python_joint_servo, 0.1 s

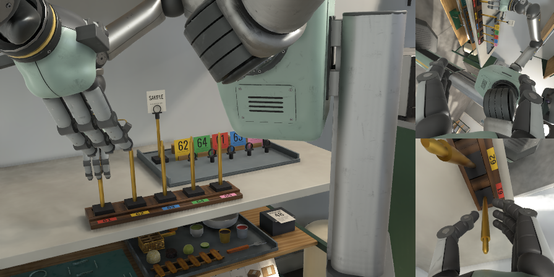R joints 107 19 -126 93 -59 14 45, 553 -120 140, 0 0 -100, -47 88 0, 25, tips 0 -20 145, 23 22 146, 0 23 146, -23 22 146. L joints 56 143 -61 129 -41 85 -132, 206 368 450, 11 -88 -47, 24 -44 87, 126, tips 0 76 145, 23 -74 147, 0 -74 147, -23 -74 147. Torso joints 849. Base. Camera -89 827 527, 32 -91 -27, -95 -32 -3
right.servo_j([1.863, 0.333, -2.203, 1.623, -1.023, 0.247, 0.785])
right.gripper.move(0.025)
right.move_thumb(0.000, -0.020, 0.145)
right.move_index(0.023, 0.022, 0.146)
right.move_middle(0.000, 0.023, 0.146)
right.move_ring(-0.023, 0.022, 0.146)
left.servo_j([0.972, 2.489, -1.067, 2.254, -0.708, 1.483, -2.299])
left.gripper.move(0.126)
left.move_thumb(0.000, 0.076, 0.145)
left.move_index(0.023, -0.074, 0.147)
left.move_middle(0.000, -0.074, 0.147)
left.move_ring(-0.023, -0.074, 0.147)
torso.move(0.849)
base.move(0.000, 0.000, 0.000)

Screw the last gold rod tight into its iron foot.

right.servo_j([1.855, 0.326, -2.212, 1.613, -1.013, 0.245, 0.321])
right.gripper.move(0.024)
right.move_thumb(0.000, -0.020, 0.144)
right.move_index(0.023, 0.022, 0.147)
right.move_ring(-0.023, 0.022, 0.147)
left.servo_j([0.967, 2.486, -1.079, 2.257, -0.705, 1.472, -2.309])
torso.move(0.854)
